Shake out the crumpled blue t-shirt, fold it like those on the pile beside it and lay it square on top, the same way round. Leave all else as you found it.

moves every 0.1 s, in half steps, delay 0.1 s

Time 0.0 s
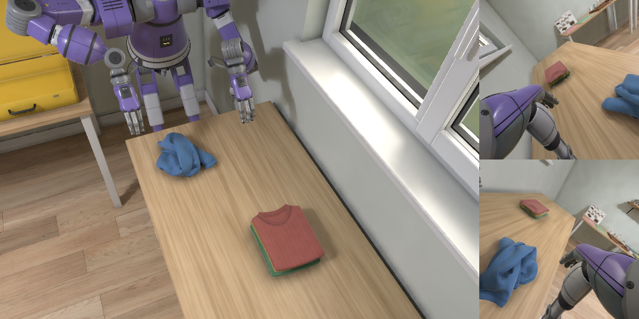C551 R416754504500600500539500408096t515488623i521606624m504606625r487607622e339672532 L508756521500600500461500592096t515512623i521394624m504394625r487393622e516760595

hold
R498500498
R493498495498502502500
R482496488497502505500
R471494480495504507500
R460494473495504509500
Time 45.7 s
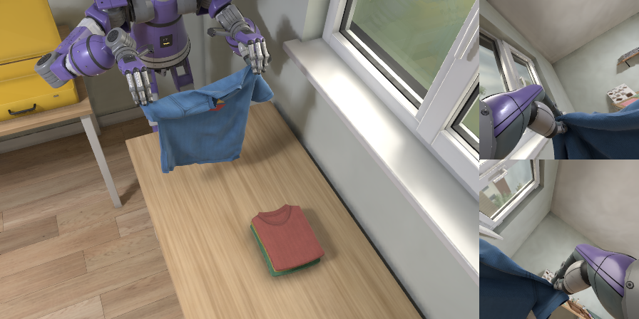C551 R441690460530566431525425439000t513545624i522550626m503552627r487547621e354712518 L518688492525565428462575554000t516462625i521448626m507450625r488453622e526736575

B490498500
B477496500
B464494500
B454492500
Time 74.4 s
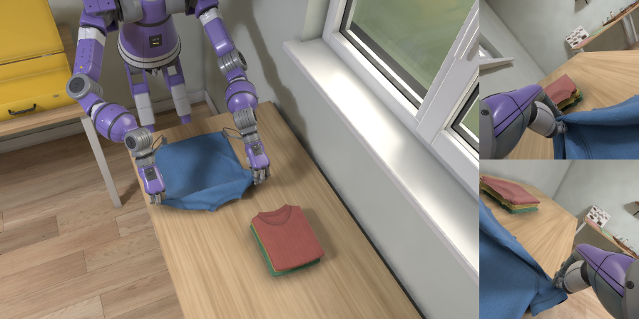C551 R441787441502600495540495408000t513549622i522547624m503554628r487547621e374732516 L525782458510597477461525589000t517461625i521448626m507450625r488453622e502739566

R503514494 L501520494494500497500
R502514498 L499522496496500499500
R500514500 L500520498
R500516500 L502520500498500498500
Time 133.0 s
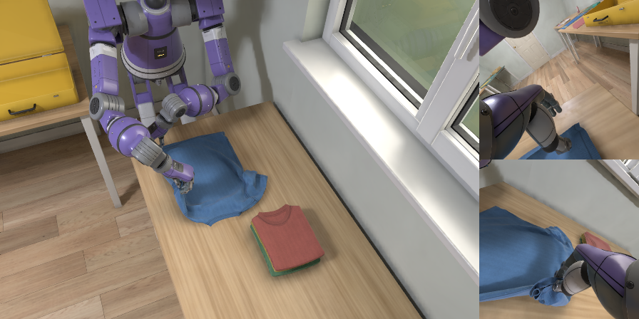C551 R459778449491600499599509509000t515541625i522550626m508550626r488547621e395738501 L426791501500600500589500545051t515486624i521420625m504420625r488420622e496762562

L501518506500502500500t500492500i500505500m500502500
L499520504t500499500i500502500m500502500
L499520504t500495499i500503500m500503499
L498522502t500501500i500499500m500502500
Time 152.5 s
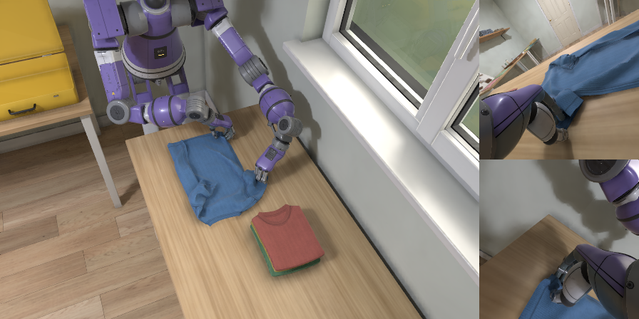C551 R491799528499600499594501533021t515528624i521564626m504563625r487566621e398765527 L532799478499600499567502574015t515470625i521440625m504441625r487439621e523742560

Ri500494500m500495500r500496500 L500508502i500505500m500505500r500504500
Rt500503501i500495500m500495500r500496500 Lt500495500i500506500m500505500r500504500
Rt500505500i500493500m500495500r500496500 L503510504t500494500i500506500m500505500r500505500
R498508500t500506500i500494500m500495500r500496500 Lt500494500i500506499m500505500r500505500
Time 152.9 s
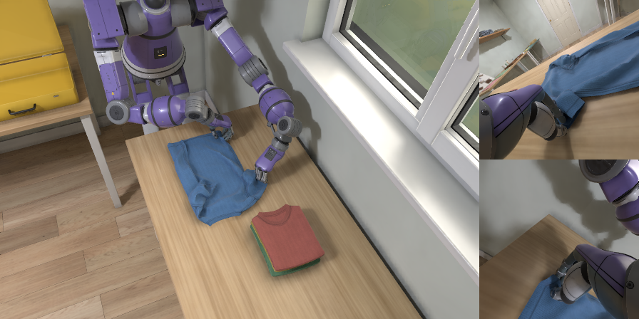C551 R491799528499600499594501533011t515531625i521556626m504557625r487561621e398765526 L532799477499600498567502574002t515464625i521446626m504447625r487444621e522742560

Rt500505500i500492499m500495500r500496500 Lt500493500i500505499m500505500r500505500
R500506500t500501499i500494498m500494500r500496500 Lt500492499r500505500
Rm500494500r500495500 Lt500493498m500501499
Rt501510498i500497499m500498499r500493500 Lt501481492i499510496m500505497
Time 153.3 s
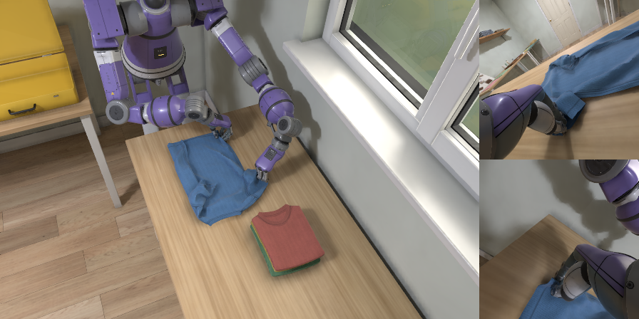C551 R491799528499600499594501533002t515533625i521549625m504551626r487556621e398765526 L532798477499600498567502574000t515461626i521451625m504450626r487451622e522742560

Rt502525492i499489495m500496496r500493500 Lt503468485i497518492m501510495
Rt504537484i498482491m501492494 L500510502t505461477i496522488m501513493
Rt505539480i497478489m501489493 Lt505463479
Li496521489
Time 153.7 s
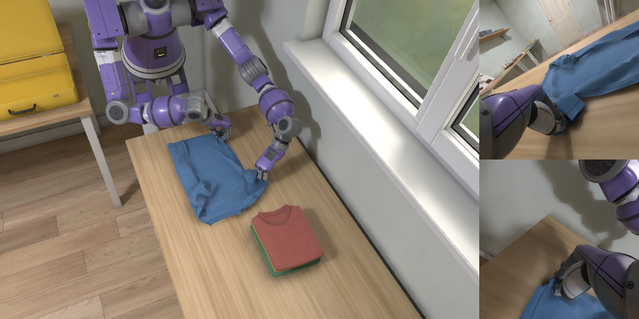C551 R491799528499600499594501533000t515536625i522550625m504551625r487548622e398765526 L532799477499600498567502574000t515457625i522452625m505450625r487453621e523742560

hold
Rt506536481i498475487
hold
Ri497474487m503489494
Lm498511494
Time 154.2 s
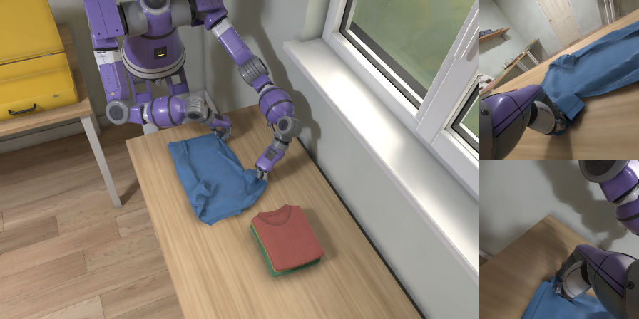C551 R491799528499600499594501533000t514539624i521552626m502550625r487547621e398765527 L532799478499600498567502574000t515456624i522451625m507451625r487453621e522742560

Ri497474487
hold
hold
R500502502 L508502503
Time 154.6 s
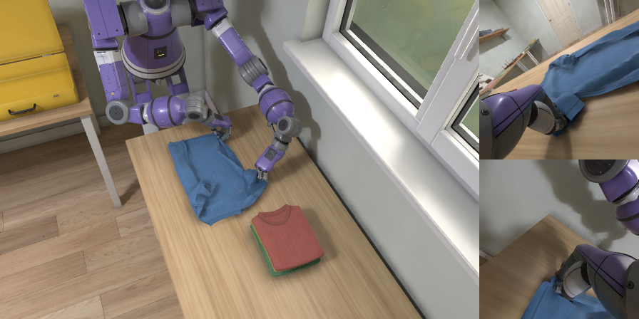C551 R491799528499600499594501533000t514540623i522552626m502550625r487547621e398765527 L532799478499600498567502574000t513454623i522452625m503452625r487453621e522742560

R501498504 L513498506
R501496506 L515492506
R501492506 L511486505
R499490504 L506482501
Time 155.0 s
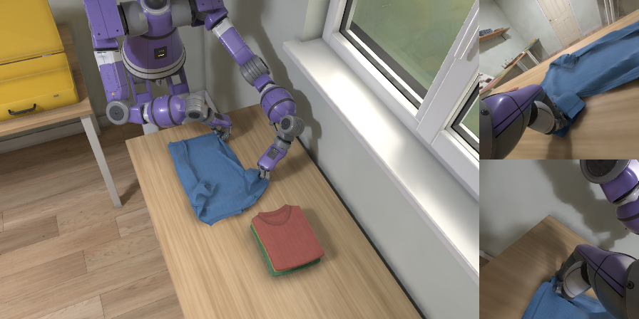C551 R491798529499600499594501533000t514540623i522552626m502550625r487547621e398765527 L534798479499600499567502574000t513453623i522452625m503452625r487453621e523741560

R498490502 L504484501
R496490503 L502482500i497522488m502511494
R496490501 L498482498502500498500
R492488499 L494480499504500497500
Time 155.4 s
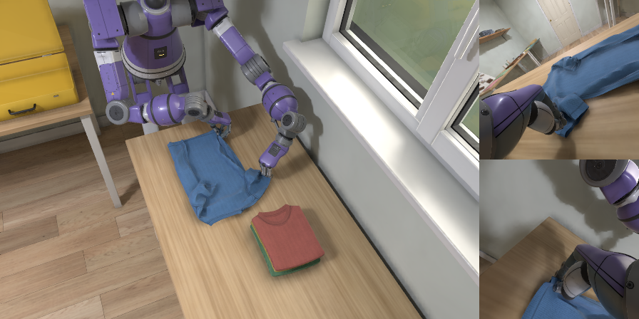C551 R490796529499600499594501533000t514540623i522552626m502550625r487547621e398765526 L535793479499600499567502574000t513453623i521452625m503452625r487453621e525740561

R490488499 L492478497504500497500t502504501i500498500m501497500r500497500
R488488498 L489476493504500497500
R487488496 L487478494t502496498i499504498m501500499
R492492497 L491486495t505468483i497521490m501509495
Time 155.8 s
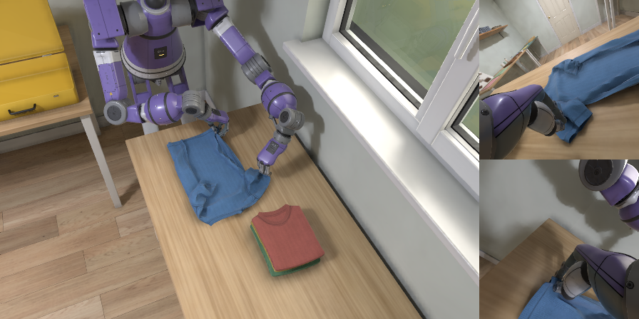C551 R488793529499600499594501533000t514540623i522552626m502550625r487547621e396765525 L533789478501600502567498574000t514456624i522448626m504450625r487450621e525739561

Lt506464480i497523489m501511495
Lt506467481
Lt505476487i497518491m500509495
Lt503480490i497516493m498508496
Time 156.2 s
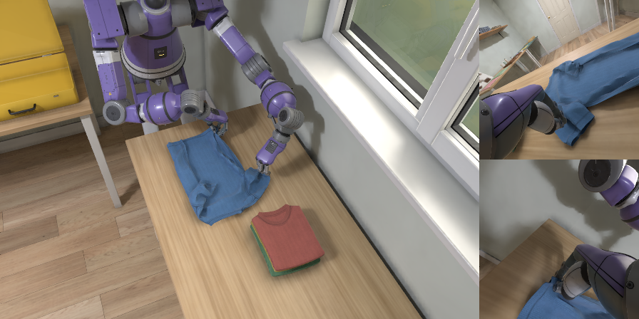C551 R487792529499600500594501533000t514540623i522552626m502550625r487547621e395765525 L532787477501600502567498574000t515451623i522448626m507450626r487450621e525739561

hold
Lt503481491i495514494m499507496
Lt502487494i495506497m500506497
Lt503488495
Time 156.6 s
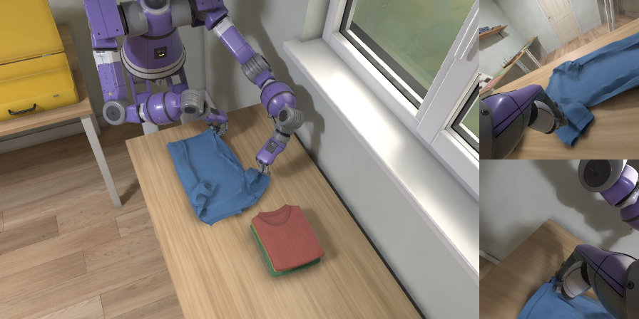C551 R487792529499600500594501533000t514540623i522552626m502550625r487547621e396764525 L532787477501600502567498574000t513449622i521452625m503449625r487450621e525739561

Li499509496
Lt504487494
Lt504489495i498508497m501506497
Lt505489495
Lt504492496i500507497m501506497
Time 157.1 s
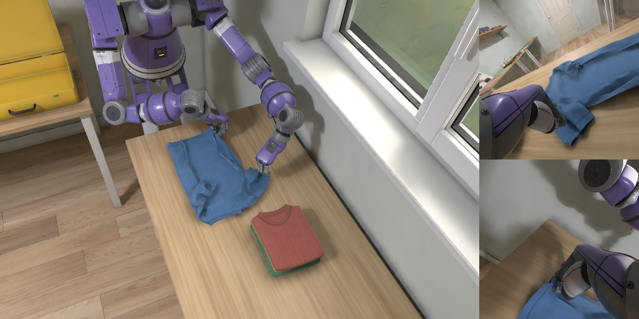C551 R487792529499600500594501533000t514540623i522552626m502550625r487547621e396764525 L532787477501600502567498574000t512449622i520452625m503448626r487450621e525739561

Lt504496499i500504498m501504498
Lt504492497i499506497m501505497
Lt505485493i498510495m501507496
Lt505485492m501508496
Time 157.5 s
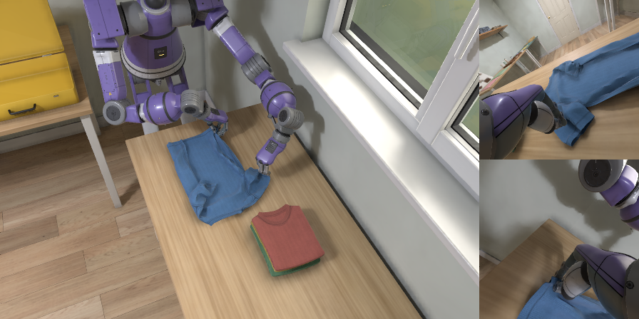C551 R487792529499600500594501533000t514540623i522552626m502550625r487547621e396764525 L532787477501600502567498574000t513449622i521452625m503448626r487450621e525739561

Lt506482491i499512495m502509496
Lt506482490i500513494
Lt506483491i500512494
Lt506485493i500510495m501509496
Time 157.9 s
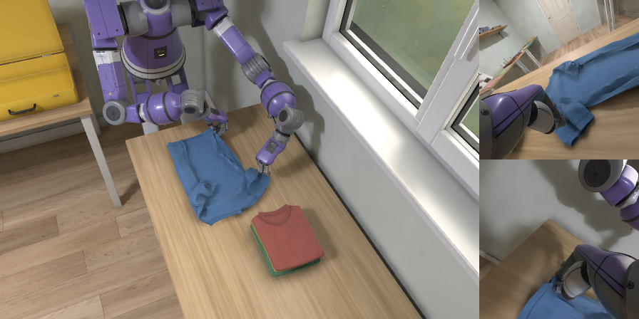C551 R487792529499600500594501533000t514540623i522552626m502550625r487547621e396765525 L532787477501600502567498574000t512449622i520453624m504448626r487450621e525739561

Lt506481490i499512494m501510495
Lt505480489i498512494m501510495
Lt505482490i497511494
Lt505481490
Lt505480489i497512494
Lt505479488
hold
Lt504481490i497512494r500499500
L500500502500504500500t503492495i498504497m500502497r500493501
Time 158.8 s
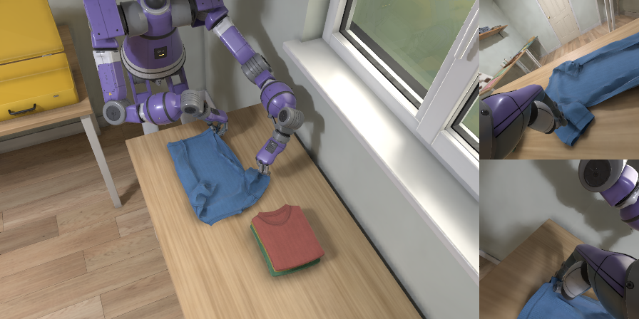C551 R487792529499600500594501533000t514540623i522552626m502550625r487547621e396765525 L532787477501600502567498574000t514448621i522454624m504448626r487450621e525739561

L498500502500508502500t502517503i499485502m500490500r500485501
L498502502500510502500t502534504i502469503m499471502r500476501
L500502502498510500500t503534505i501470503m500476502r500476499
L500504502498510500500t502530502i499479500m501486499
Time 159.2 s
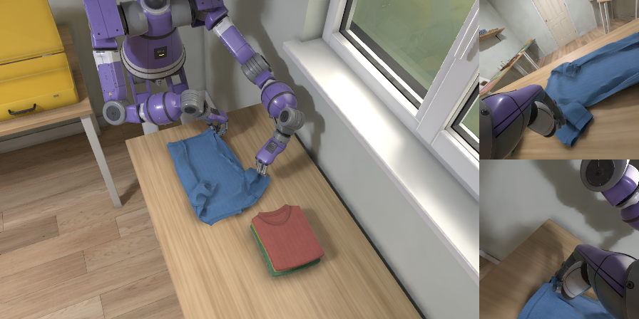C551 R487792529499600500594501533000t514540623i522552626m502550625r487547621e396764525 L532788478500600502571499571003t513457622i522443625m503436626r487434623e525738559

L498504502498510502500i498491499m501494498
L498504502498510502500
L501506504500510500500t500503500i500497500
L501508504500506500500
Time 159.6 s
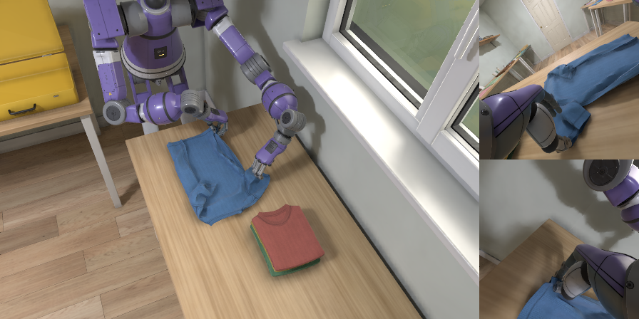C551 R487792529499600500594501533000t514540623i522552626m502550625r487547621e396765525 L532788478499600500576501565052t515486624i521420626m504420625r487419621e524737558

L498512502
L498516502
L500518502
L500520502
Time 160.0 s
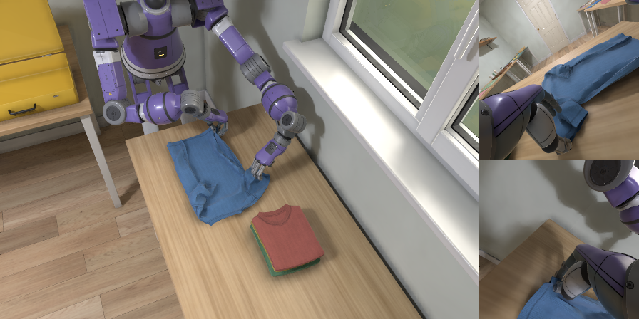C551 R487792529499600500594501533000t514540623i522552626m502550625r487547621e396765525 L532791479499600500578501563054t515488624i521419625m504419625r487419621e524737558

L500522500
L500526500
L502524498
L500516500
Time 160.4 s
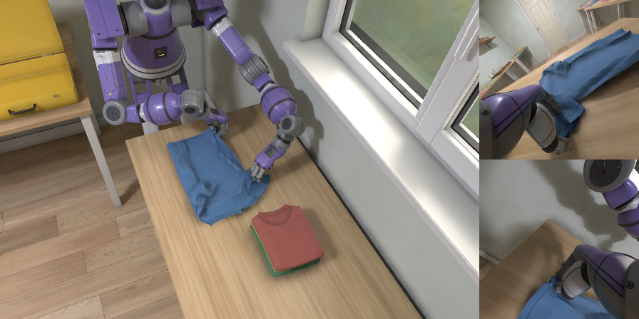C551 R487792529499600500594501533000t514540623i522552626m502550625r487547621e396765525 L532796479499600500578501563054t515488624i521419625m504419625r487419621e522738556

hold
hold
hold
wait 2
L500504500
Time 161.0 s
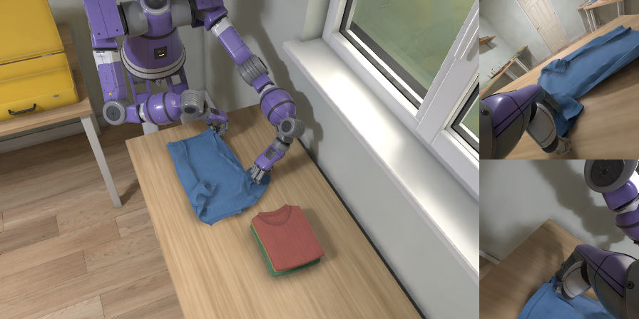C551 R487792529499600500594501533000t514540623i522552626m502550625r487547621e396765525 L532798479499600500578501563054t515488624i521419625m504419625r487419621e522738556

L500510500
L500512500
L500514500
Li500499500
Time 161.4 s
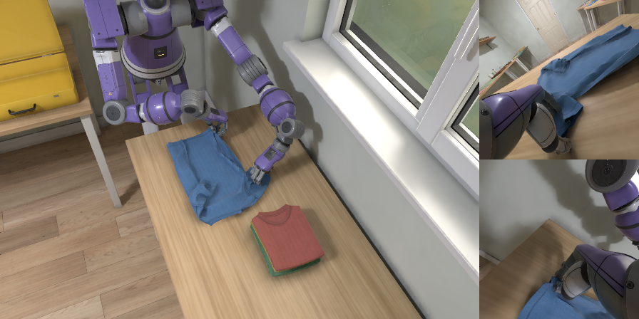C551 R487792529499600499594501533000t514540623i522552626m502550625r487547621e396764525 L532799479499600499578501563054t515488624i521420625m504419625r487419621e521737555

L502510502
hold
L502508502t500499500
Lm500498501
Li500499500
L500508502
Li500499500m499498501
hold
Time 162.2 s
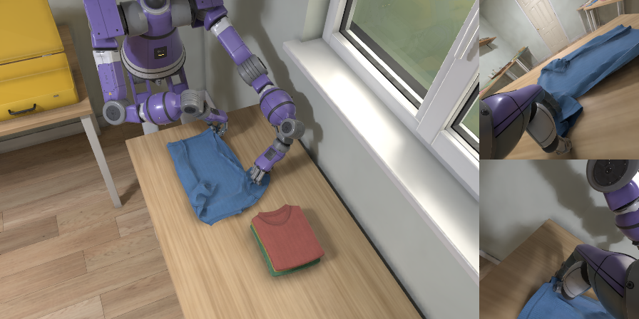C551 R487792529499600500594501533000t514540623i522552626m502550625r487547621e396765525 L532799479499600499578502563054t515488624i521419625m504419625r487419621e521737555

Lt500497500i500502500m499501501r500502500
L498508500t500495500i500505500m500504500r500505500
L496508499t500495500m500505500
L495508497t500495500i500505500m500505500r500505500
L495508497i500505500m500504500r500505500
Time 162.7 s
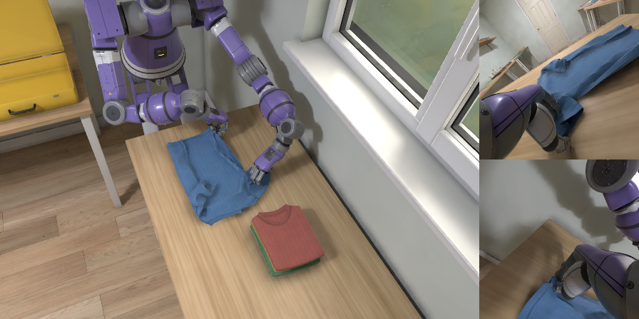C551 R487792529499600500594501533000t514540623i522552626m502550625r487547621e395765525 L531799478499600499578501563048t515485624i521422625m504422625r487423621e521737555

L495508497t500496500i500504500m500504500r500505500
L495508497t500496500i500504500m500504500r500505500
L494508497t500495500i500504501m500504501r500505500
L494508497t500495500i500504501m500504501r500504500
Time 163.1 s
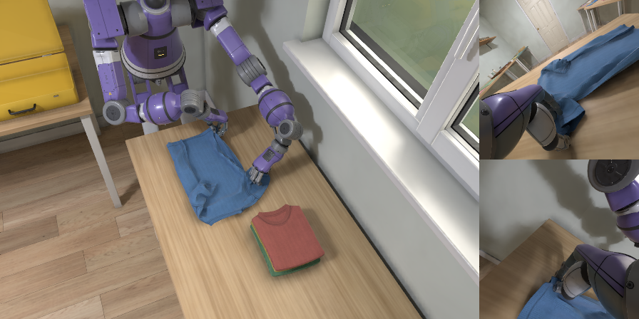C551 R487792529499600500594501533000t514540623i522552626m502550625r487547621e396765525 L530799477499600499578501563040t515483625i521427625m504428625r487429621e520737554

L496508499t500495500i500504501m500504501r500504500
Lt500495500i500505500m500504500r500504500
Lt500495500i500506500m500505500r500504500
Lt500495500i500506500m500505500r500504500
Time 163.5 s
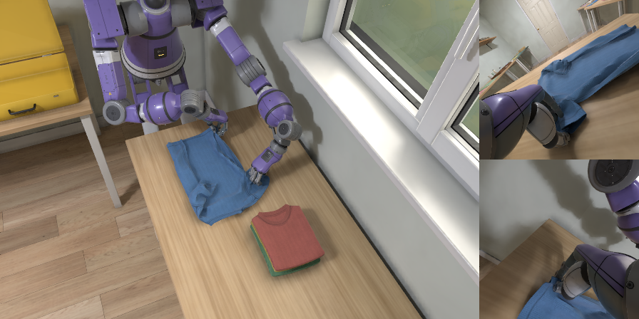C551 R487792529499600500594501533000t514540623i522552626m502550625r487547621e396765525 L529799476499600499578501563028t515477625i521433626m504433625r487434621e519737553

Lt500494500i500506500m500505500r500504500
Lt500494500i500507500m500505500r500504500
Lt500495500i500507500m500505500r500505500
Lt500494500i500507499m500505500r500505500
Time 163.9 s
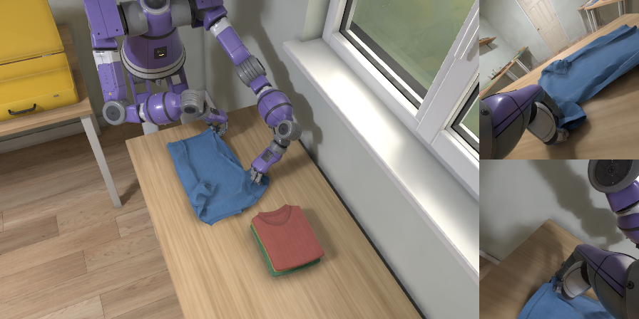C551 R487792529499600500594501533000t514540623i522552626m502550625r487547621e396764525 L529799476499600499577502563016t515470625i521440626m504440625r487439621e519737553

Lt500494500i500508499m500505500r500505500
Lt500494500i500507499m500505500r500505500
L503508504t500494499i500506499m500505500r500505500
Lt500492499i500506499m500505500r500505500
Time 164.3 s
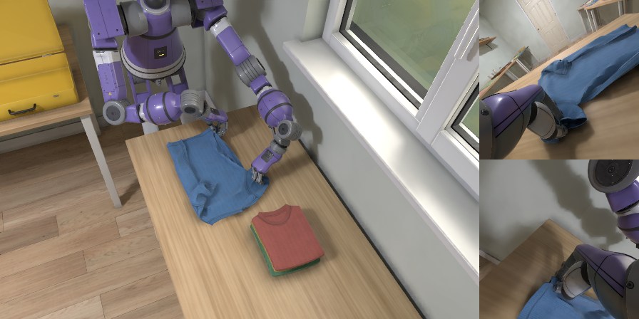C551 R487792529499600500594501533000t514540623i522552626m502550625r487547621e396765525 L529799476499600499577501563004t515465625i521447626m504446625r487445621e519737553

Lt500495499i500501499m500505500r501505500
Lt500497499m500505500r501505500
Lt501482495i499509497m500504498
Lt503468487i498517493m501507496
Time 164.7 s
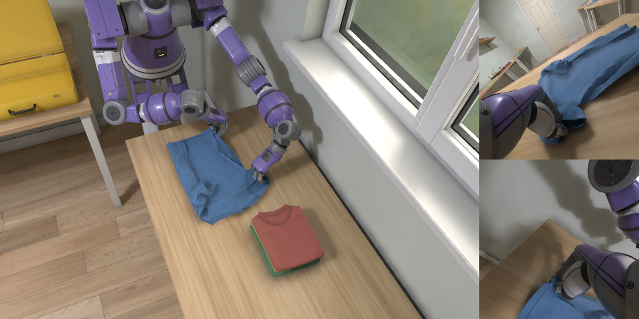C551 R487792529499600500594501533000t514540623i522552626m502550625r487547621e396765525 L529799476499600499578501563000t515465626i521450626m504450626r488452622e519737553

Lt505457477i497523488m501510493
Lt505457478i497524488
hold
hold
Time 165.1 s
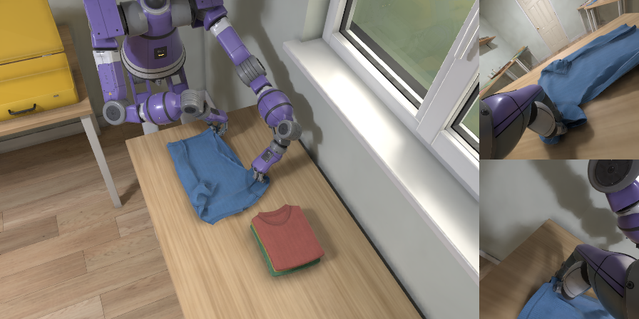C551 R487792529499600500594501533000t514540623i522552626m502550625r487547621e396765525 L529799477499600499577501563000t515463625i521450626m505451625r488453622e520737553

Lt505459478m500511494
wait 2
L505504503
R500502498 L508498503
L508490503
R500502500 L506484501
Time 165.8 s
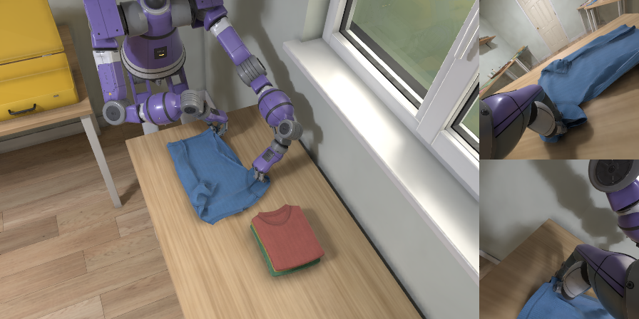C551 R487793528499600500594501533000t514540623i522552626m502550625r487547621e395765525 L530798477499600500577501563000t515462625i521449626m505450625r488453622e520736553

L502480502
L502478500
R500500500 L498476500502498500500
R498498500 L494470497
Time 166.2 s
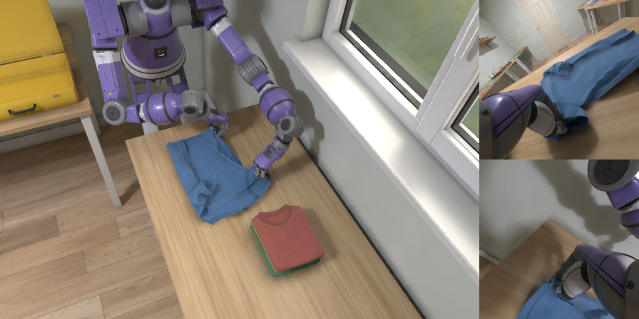C551 R487793529499600500594501533000t514540623i522552626m502550625r487547621e395765525 L531794477499600500577500563000t515462625i521449626m505450625r488453622e521736555

R496496499 L485468494502496498500
R494494499 L481464491502496498500
R494494497 L476464489502496498500
R492494497 L476468489502496498500
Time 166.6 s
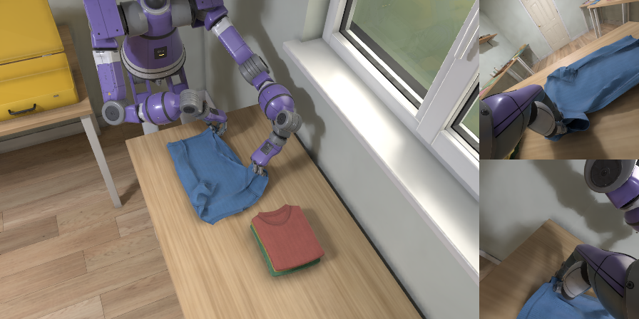C551 R486792528499600500594501533000t514540623i522552626m502550625r487547621e395764525 L527786476501600501576498565000t515462625i521449626m505450625r488453622e523737556

R490496497 L476474489502496498500
R490496497502502498500 L474478489502498500500
R489496495 L474482489504498499500
R489496495502500498500 L472484488504498497500
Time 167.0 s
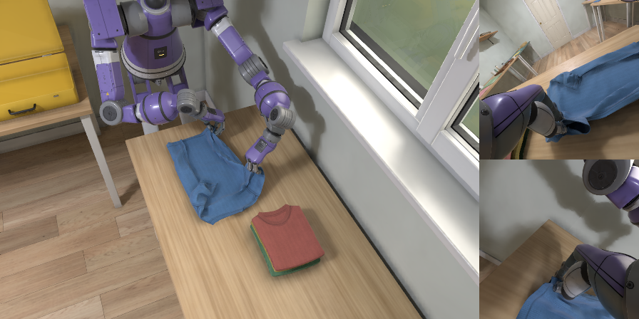C551 R484791528500600500595500533000t514540623i522552626m502550625r487547621e393764524 L522780473502600503574496567000t515462625i521449626m505450625r488453622e522737556

R487498496501500496500 L470484486
R487498496501500496500 L468488486502498498500
R487496494 L468490486502498498500
R485498494502500498500 L466494485502498498500
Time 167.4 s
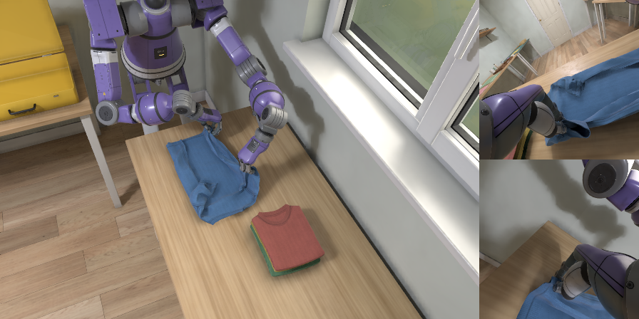C551 R482790527503600501594497533000t514540623i522552626m502550625r487547621e389765524 L515777470504600505573494568000t515462625i521449626m505450625r488453622e520737553

R485500494501500496500 L468500484502498498500
R485502494501500496500 L466504485502498498500
R485502494502500498500 L463506483502498498500
R485504492502500498500 L461508483
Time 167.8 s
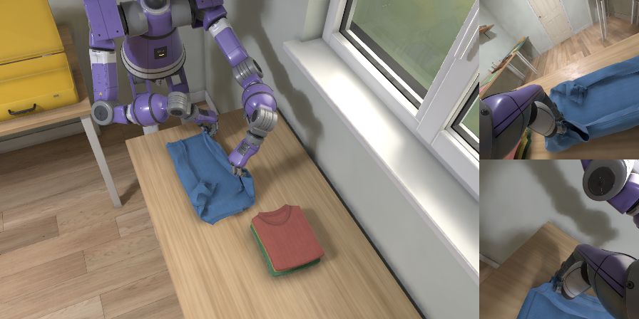C551 R478790525505600502594494533000t514540623i522552626m502550625r487547621e385765525 L508777467506600506572491569000t515462625i521449626m505450625r488453622e516736551

R483504492501500496500 L459510483500498500500
R481506495501500496500 L459512483502496498500
R483506494501500496500 L459514481502496498500
R485506492 L461514481
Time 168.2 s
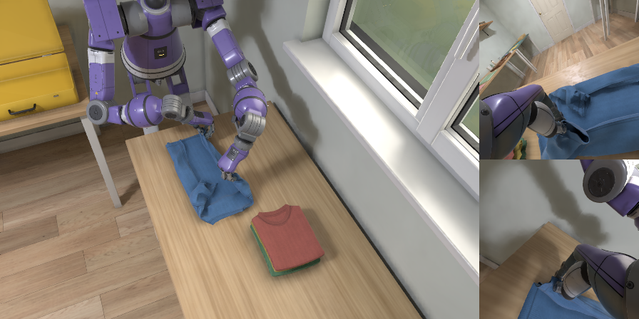C551 R475791524508600503594491533000t514540623i522552626m502550625r487547621e380765525 L499780463507599508570490571000t515462625i521449626m505450625r488453622e511737547

R485508494502500498500 L463516483500498500500
R485508494 L466518487502498498500
R485510494 L466524487502496498500
R485510494 L468528484
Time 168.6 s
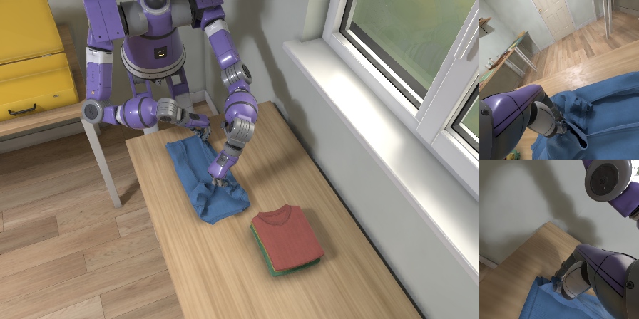C551 R471792522510599504594490533000t514540623i522552626m502550625r487547621e376765526 L491784460508599509569488572000t515462625i521449626m505450625r488453622e505737544

R485514494 L468534486500498500500
R485514496 L468536488500498498500
R492510497 L479526493
hold
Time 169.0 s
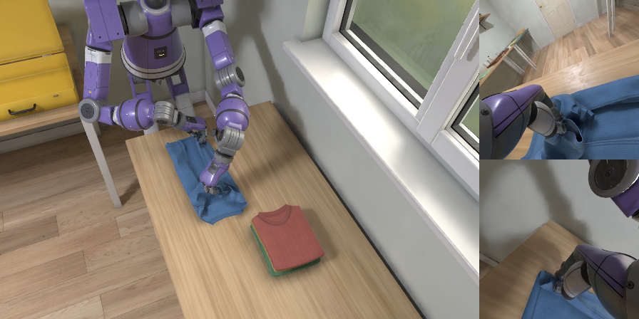C551 R468795522510599504594490533000t514540623i522552626m502550625r487547621e373765527 L484791457508599510567487573000t515462625i521449626m505450625r488453622e499737541

hold
L500500500
hold
hold
hold
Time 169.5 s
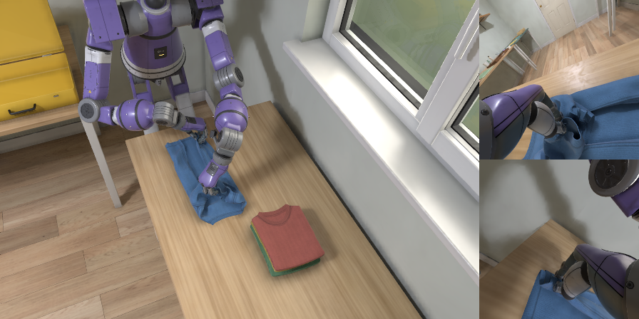C551 R468795521510599504594490533000t514540623i522552626m502550625r487547621e372765527 L484791457508599509567488573000t515462625i521449626m505450625r488453622e498737541

R502500500498500502500 L496500499500498502500
R502502500499500504500 L494500497498496502500
R504502499499500504500 L491500495498494502500
R504502499499500504500 L491502495498494502500
